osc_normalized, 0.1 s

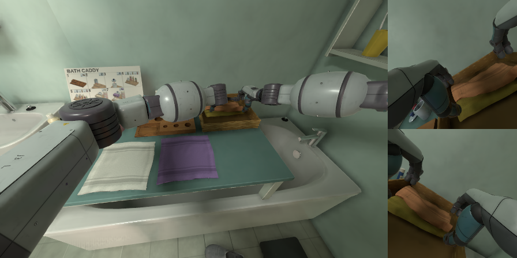R 935 -371 89, 40 0 -92, 92 1 40, 65, tips 21 15 153, 30 101 155, 6 101 154. L 956 -179 89, 39 0 -92, -92 -1 -39, 65, tips 21 -15 153, 29 -101 155, 6 -101 155. Base. Head -6 41. Camera 240 -8 526, 75 -7 -66, -10 -100 0

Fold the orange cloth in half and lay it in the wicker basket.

[-0.035, 0.001, 0.028, 0.003, 0.024, 0.000, -0.10, 0.000, 0.000, 0.000, 0.000, 0.000, 0.000, 0.000, 0.000, 0.000, -0.048, 0.000, 0.035, 0.002, 0.025, 0.000, -0.10, 0.000, 0.000, 0.000, 0.000, 0.000, 0.000, 0.000, 0.000, 0.000, 0.000, 0.000, 0.000, 0.000, 0.000]
